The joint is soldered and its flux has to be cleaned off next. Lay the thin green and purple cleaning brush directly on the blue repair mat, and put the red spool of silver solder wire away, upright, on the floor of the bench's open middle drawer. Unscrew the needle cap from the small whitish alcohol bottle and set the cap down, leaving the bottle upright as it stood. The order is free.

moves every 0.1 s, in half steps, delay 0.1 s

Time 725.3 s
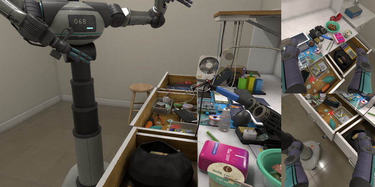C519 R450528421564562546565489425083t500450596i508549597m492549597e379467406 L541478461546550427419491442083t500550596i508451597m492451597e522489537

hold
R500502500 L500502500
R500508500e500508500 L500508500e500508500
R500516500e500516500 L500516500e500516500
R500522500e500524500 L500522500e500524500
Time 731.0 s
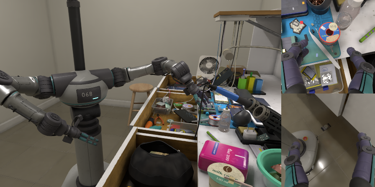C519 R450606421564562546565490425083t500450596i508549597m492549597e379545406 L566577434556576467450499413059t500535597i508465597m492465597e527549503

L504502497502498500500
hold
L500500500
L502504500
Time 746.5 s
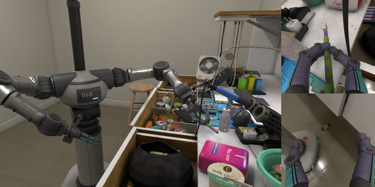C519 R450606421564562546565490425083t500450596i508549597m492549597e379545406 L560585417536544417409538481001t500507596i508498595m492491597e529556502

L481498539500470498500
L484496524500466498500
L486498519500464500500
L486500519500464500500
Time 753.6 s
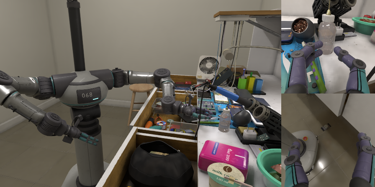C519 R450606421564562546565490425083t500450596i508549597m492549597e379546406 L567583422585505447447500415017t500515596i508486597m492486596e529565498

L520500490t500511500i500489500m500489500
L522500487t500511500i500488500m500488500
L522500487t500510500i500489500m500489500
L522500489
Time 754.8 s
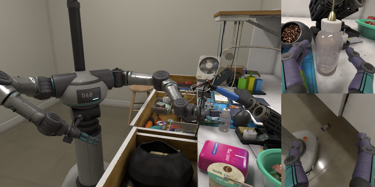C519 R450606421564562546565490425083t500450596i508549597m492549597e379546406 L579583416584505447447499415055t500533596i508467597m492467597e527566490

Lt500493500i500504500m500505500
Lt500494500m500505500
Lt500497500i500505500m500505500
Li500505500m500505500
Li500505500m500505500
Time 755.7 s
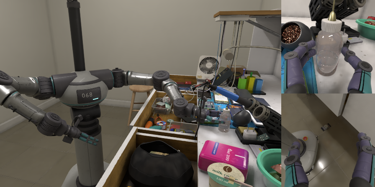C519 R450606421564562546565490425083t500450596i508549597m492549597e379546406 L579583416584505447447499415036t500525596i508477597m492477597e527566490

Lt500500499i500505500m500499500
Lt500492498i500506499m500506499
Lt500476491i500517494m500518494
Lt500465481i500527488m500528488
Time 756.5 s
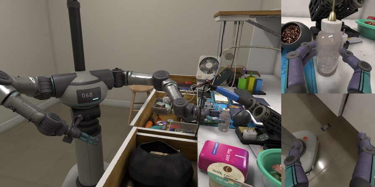C519 R450606420564562546564489424083t500451596i508548597m492548597e379546406 L578582416584505447447499415031t500522595i508480597m492480596e527566490

R498470492508514488500t500510500i500490500m500490500 L453458528500508500500
R498464490507518486500t500510500i500490500m500490500 L424478546502512500500
R498462488507520486500t500508500i500491500m500491500 L411490553500514500500
R500462488509520484500t500506500i500496500m500496500 L407494552500514500500
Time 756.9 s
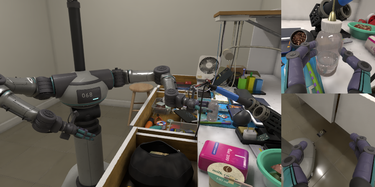C519 R450599418575553540554488417062t500463596i508536597m492536597e372546408 L566575423581506441441500419031t500522595i508480597m492480596e529561500

R500462488509520484500i500496500m500496500 L404494540500516498500
R498462488509520484500t500504501i500493500m500493500 L401496525500520500500
R500460488509520484500t500496500i500500499m500500499 L398498501500524500500
R500460488509520486500t500498500i500500499m500500499 L399500478500528500500e503504483
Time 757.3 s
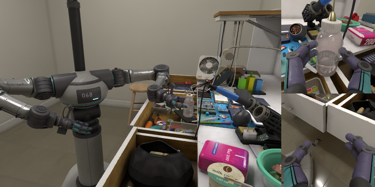C519 R450591415586541531539488409051t500468597i508530597m492530597e364549410 L545574430572506431431500428031t500522595i508480597m492480596e529562512

R498462488509520486500t500503499i500498500m500498500 L406502460500528500500e502500459
R498464488509520484500t500520497i500486499m500486499 L408504452500528500500
R500464488509520484500t500502499i500501500m500501500 L409502447500530500500
R500462488509522484500i500504500m500504500 L411502447500530500500
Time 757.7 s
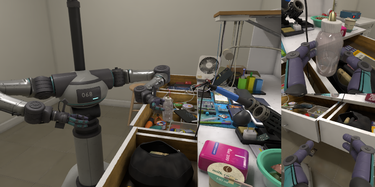C519 R450582412594528520523491403037t500476596i508524597m492524597e358552413 L524575421556505417417500444031t500522595i508480597m492480596e529561504

R500462490509520484500 L408506452500530500500
R502464489507520484500t500496500 L405510456500530500500
R509474492507520484500 L405516467500530500500
R515486493505518487500 L403522477500530500500e480516445
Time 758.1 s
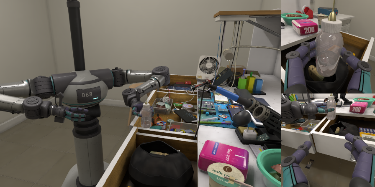C519 R450574410599516506507495400051t500469596i508531597m492531597e354557414 L503576411535505407406500465031t500522595i508480597m492480596e527560490

R519498494503518487500 L406526489500528500500
R522504496503516487500 L409528496500526500500
R522506497501514487500 L418528501500524500500
R522506497502514489500 L431524500500520502500
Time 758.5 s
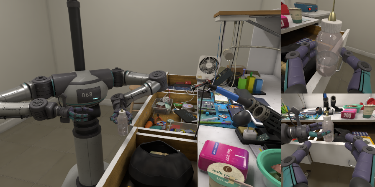C519 R455574408600506494494498400051t500468596i508531597m492531597e356569412 L482582408515505401401500485031t500522595i508480597m492480596e522563478

R518506498502512491500 L445520501500516502500
R514504499501508494500 L457516501500514500500
R508502500501504496500 L476508501
L492502500
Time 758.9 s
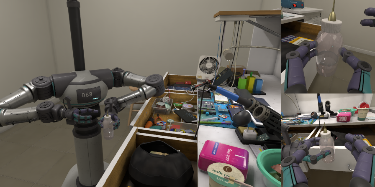C519 R458575408599501486486500401051t500468596i508531597m492531597e360577410 L471587408504505400400499496031t500522595i508480597m492480596e518566472

L498500500
hold
R504498499
R524500497
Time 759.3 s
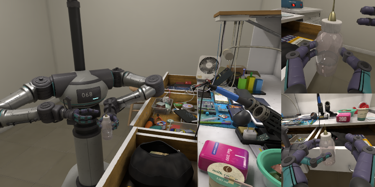C519 R459575408599500486486500401051t500468596i508531597m492531597e360577410 L470587409504505400400499496031t500522595i508480597m492480596e518567471

R548502494
R562500491
R563500491
R560500492
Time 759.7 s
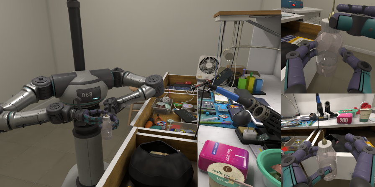C519 R469575406599500486486500401051t500468596i508531597m492531597e370579406 L470587408504506400400499496031t500522595i508480597m492480596e518567471

R556500493
R546500495
R534500495 Lt500465479i500531484m500531485
R518500498
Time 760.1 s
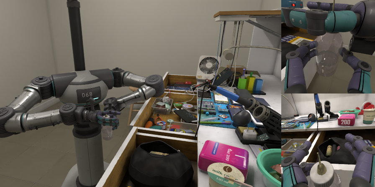C519 R480575405599500486486500401051t500468596i508531597m492531597e382579403 L470587409504506400400499496031t500522595i508480597m492480596e518567471

hold
hold
hold
Rt500503501i500499501m500499501
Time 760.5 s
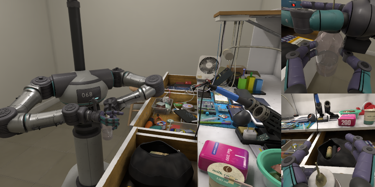C519 R482575404599500486486500401051t500468596i508531597m492531597e384579403 L470587409504506400400499496031t500522595i508480597m492480596e518567471

Rt500516504i500494503m500494503
Rt500532503i500486506m500486506
Rt500544496i500480505m500480505
Rt500543487i500481503m500481503
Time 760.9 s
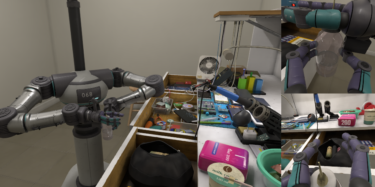C519 R482575404599500486486500401025t500488600i508524601m492524601e384579403 L470587408504506400400499496031t500522595i508480597m492480596e518567471

R500498500498500500500t500531486i500485500m500485500
Rt500520486
Rt500511493i500489498m500489498
Rt500508494i500459475m500459475
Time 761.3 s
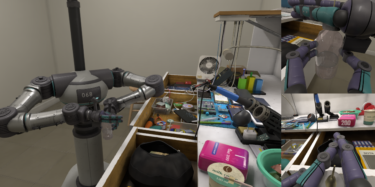C519 R482575405599500486486500401000t500514595i508514604m492514604e384579403 L470587408504506400400500496031t500522595i508480597m492480596e517567471

Rt500499496i500454435m500453434
Rt500494495i500482413m500483412
Rt500493496i500512427m500512426
hold
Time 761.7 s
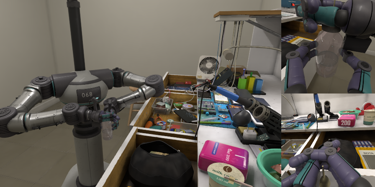C519 R482575404599500486486499401000t500511591i508471541m492471543e384579403 L470587408504506400400499496031t500522595i508480597m492480596e518567471

Rt500496500i500520481m500523476
Rt500497500m500523477
Rm500526477
R499502504500492500500t500496501m500528477
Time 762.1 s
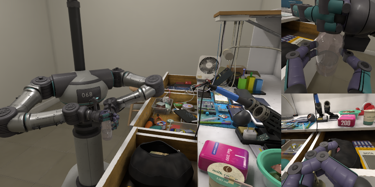C519 R482575404599500486486499401000t500508589i508476533m492477535e385579403 L470587409504506400400500496031t500522595i508481596m492480596e517567471

R500502510500478500500t500499500m500530478
R499502513500468498500t500499500m500532479
R499502513500464498500t500499500
R499500515500464500500m500532479
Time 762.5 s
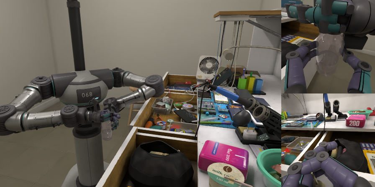C519 R482575406600500502502499400000t500507589i508476533m492478534e384577403 L470587409504506400400500496031t500523595i508481596m492481596e517567471

R497500515502464500500
R497500513500464498500 Lt500463478i500529486m500529486
R495502513500462498500
R495502515500462500500 Lt500462477i500527487m500527488
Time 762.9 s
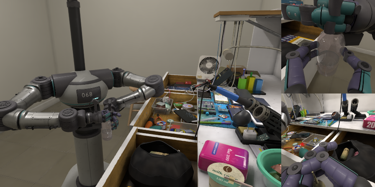C519 R482575410596500527527499404000t500507589i508476532m492478535e385572402 L470587408505506400400500495031t500524596i508482595m492482595e517567471

R495500515500462500500
R493500514500462500500
R491502514500462500500
R490502512500462500500
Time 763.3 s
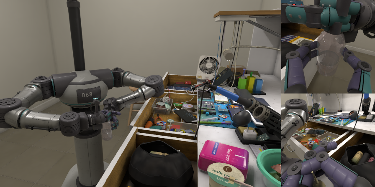C519 R481575413584500554554500416000t500507589i508476532m492478535e391569401 L470587408504506400400500496031t500524596i508482595m492482595e517567471

R492500512500464498500
R490500512500464498500
R490502510500464500500
R491502508500472500500
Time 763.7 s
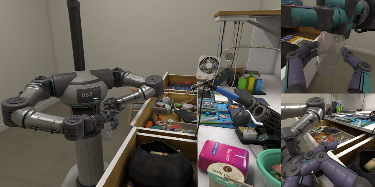C519 R479575416567500575575499433000t500507589i508475531m492478535e398568402 L470587408504506400400500496031t500524596i508482595m492482595e517567471

R495502503500486500500
R496502501
hold
hold
